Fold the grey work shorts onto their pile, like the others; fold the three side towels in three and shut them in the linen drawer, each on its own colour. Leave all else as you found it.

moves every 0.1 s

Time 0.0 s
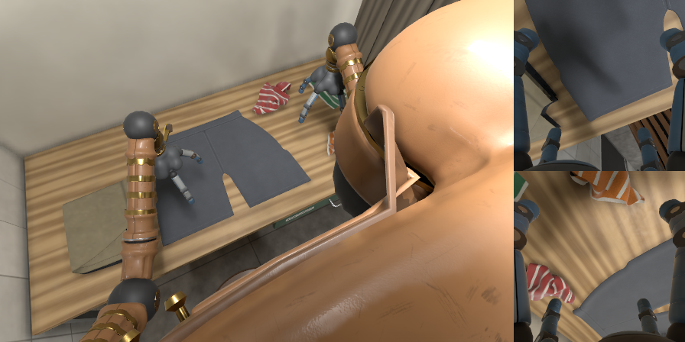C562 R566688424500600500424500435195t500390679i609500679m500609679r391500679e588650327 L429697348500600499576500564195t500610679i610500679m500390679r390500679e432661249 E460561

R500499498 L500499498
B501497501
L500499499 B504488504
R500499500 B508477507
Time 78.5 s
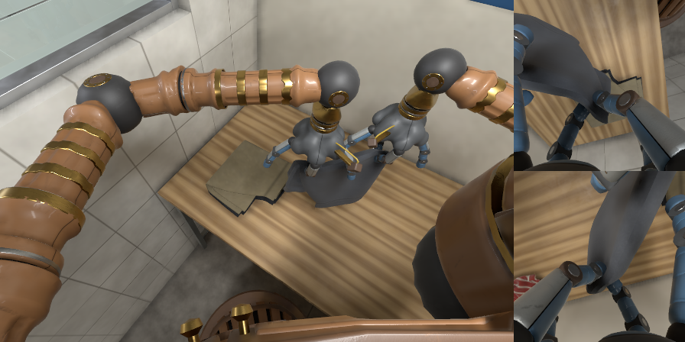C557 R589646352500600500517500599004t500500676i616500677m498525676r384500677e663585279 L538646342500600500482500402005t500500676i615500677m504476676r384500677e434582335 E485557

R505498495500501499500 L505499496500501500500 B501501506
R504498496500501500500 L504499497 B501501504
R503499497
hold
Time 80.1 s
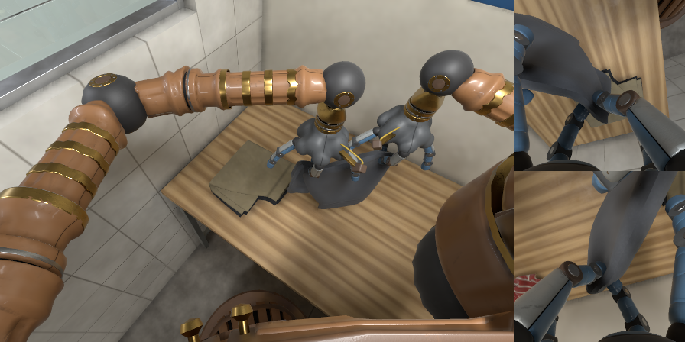C557 R591646350500600500518500598004t500500676i616500677m498525676r384500677e664585277 L540646341499600500481500402005t500500676i615500677m504476676r384500677e436582335 E485557

hold
hold
hold
hold
R495499501500497500500 L498499497500497500500
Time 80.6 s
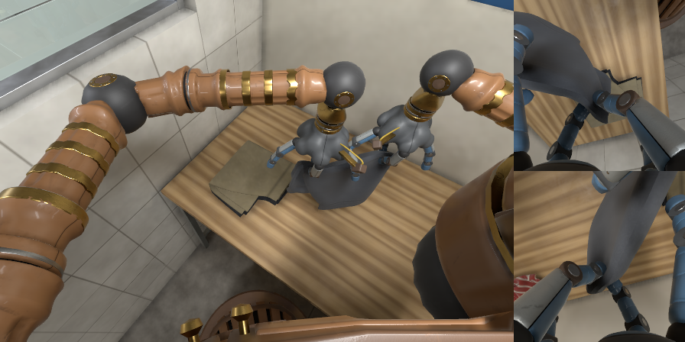C557 R591646351500600500518500598004t500500676i616500677m498525676r384500677e664585277 L540646341499600500482500402005t500500676i615500677m504476676r384500677e436582335 E485557

R490499504500494500500 L496499495500494500500
R486499508500491500500 L494499494500491500500
R482499510500489500500 L493499492500489500500
R481499510500488500500 L493499492500488500500
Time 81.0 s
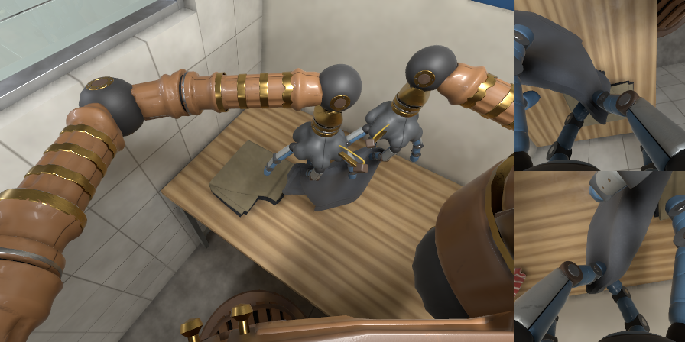C557 R584646355500600499503501600004t500500676i616500677m497525676r384500677e662585285 L538646339499600500497500400005t500500676i615500677m505476676r384500677e434583335 E485557

R481499510501487500500 L493500492500487500500
R481499510501487500500 L493500491500487500500
R481500510500487500500 L492500491500487500500e494502499
R481500511500487500500t500515490 L492500492500488500500e494501499
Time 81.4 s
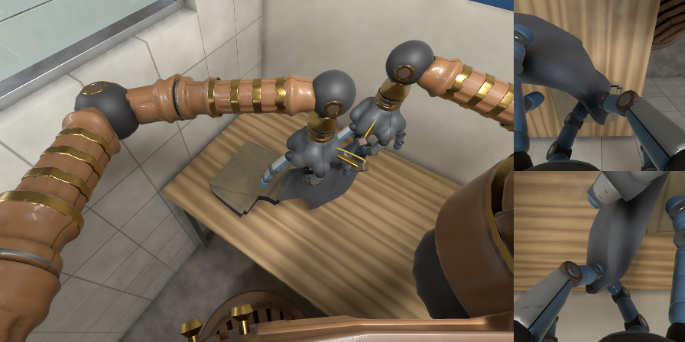C557 R576647360500600499482501598004t500500676i616500677m497525676r384500677e659585296 L535646336500600500517500401004t500500676i615500677m506476676r384500677e431585334 E485557

R481500511501488500500 L493500492500488500500e496503499
R481500511501488500500 L493500491500487500500
R480500511501487500500 L493500491500487500500
R480499511501487500500 L492500492500488500500
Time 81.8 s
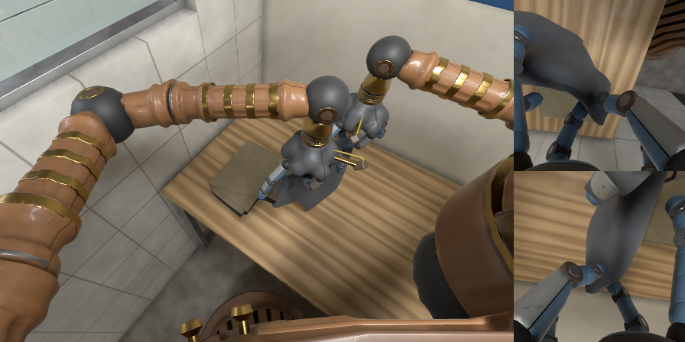C557 R568647366500600500463500593004t500501676i616500677m496525676r384500677e654584306 L532647333500600500536500407004t500500676i615500677m507476676r384500677e429587333 E485557

R481499511500488500500 L492500492500488500500
R482500511500488500500e488496522 L493499491500487500500
R482500510501488500500 L493500491500488500500
R485499508501490500500 L494500493500491501500e497501500
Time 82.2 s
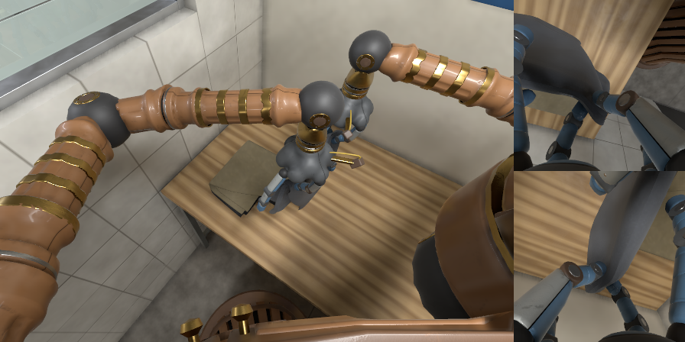C557 R560647371500600500446500584004t500501676i616500677m496525676r384500677e649582315 L529647330500600500553500415004t500499676i615500677m507476676r384500677e426589332 E485557

R490498505500493501500 L496499495500493501500e499499500
R495498502 L498499496e499500500
R498498500501499500500
hold
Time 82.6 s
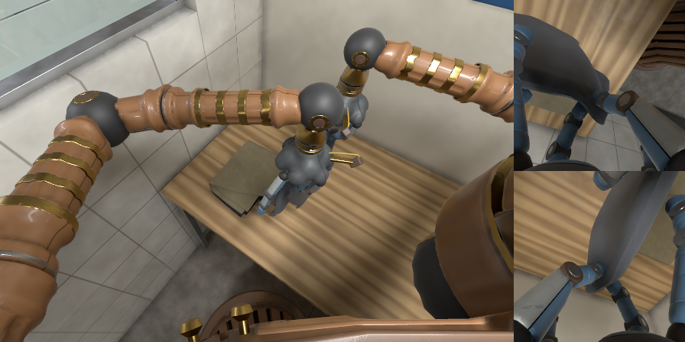C557 R558647372500600500442500582004t500500676i616500677m497525676r384500677e647582318 L529647329499600500557500418004t500500676i615500677m507476676r384500677e426589333 E485557

hold
hold
hold
hold
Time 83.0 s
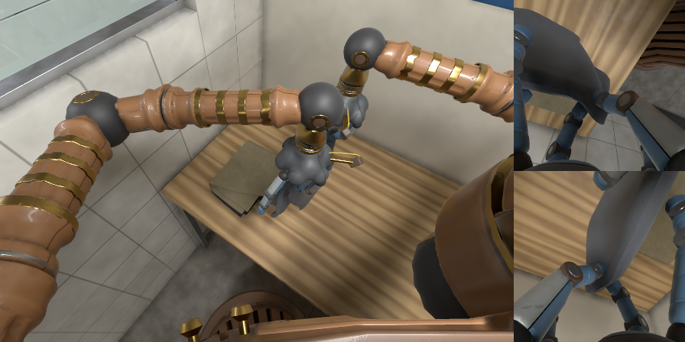C557 R558647373500600500442500582004t500500676i616500677m497525676r384500677e647582318 L529647329499600499557500418004t500500676i615500677m507476676r384500677e426589333 E485557

hold
hold
hold
hold
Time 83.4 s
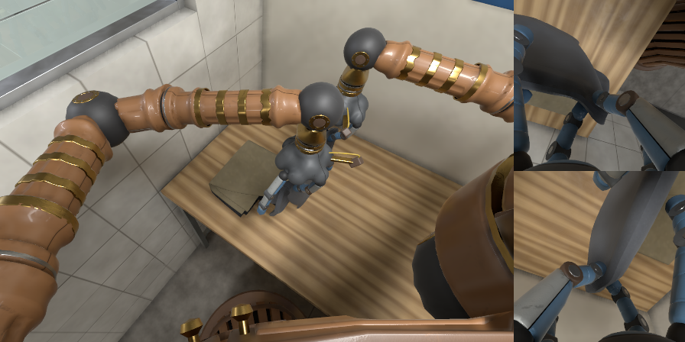C557 R558647373500600500442500582004t500500676i616500677m496525676r384500677e647582318 L529647329499600499557500418004t500500676i615500677m507476676r384500677e426589333 E485557

hold
hold
hold
hold
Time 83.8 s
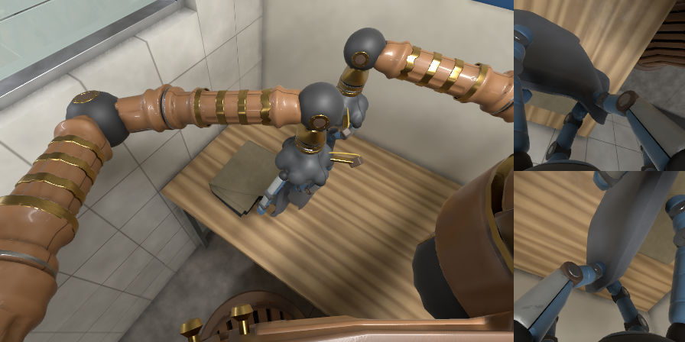C557 R558647373500600500442500582004t500500676i616500677m496525676r384500677e647582318 L529647329499600499557500418004t500500676i615500677m507476676r384500677e426589333 E485557

hold
hold
hold
hold
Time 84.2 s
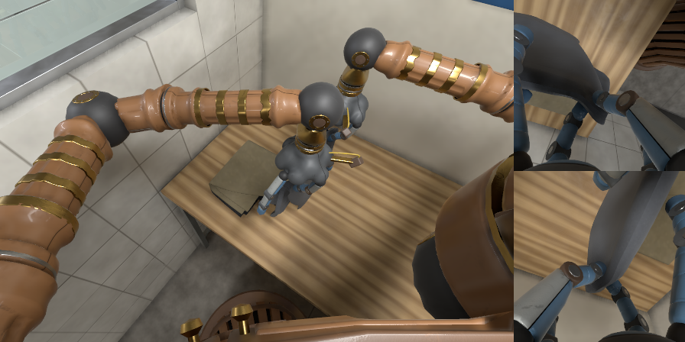C557 R558647373500600500442500582004t500500676i616500677m496525676r384500677e647582318 L529647329499600499557500418004t500500676i615500677m507476676r384500677e426589333 E485557

hold
hold
hold
hold
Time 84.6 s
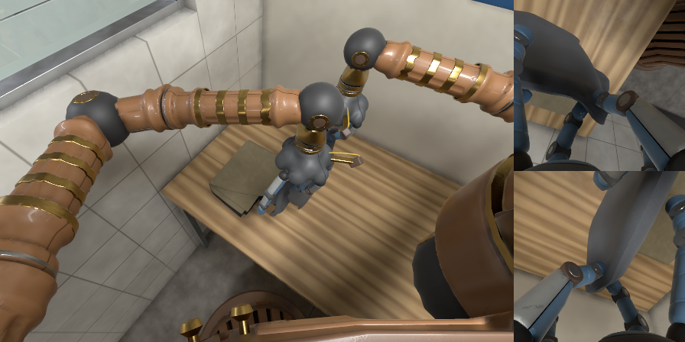C557 R558647373500600500442500582004t500500676i616500677m496525676r384500677e647582318 L529647329499600499557500418004t500500676i615500677m507476676r384500677e426589333 E485557

hold
hold
hold
hold
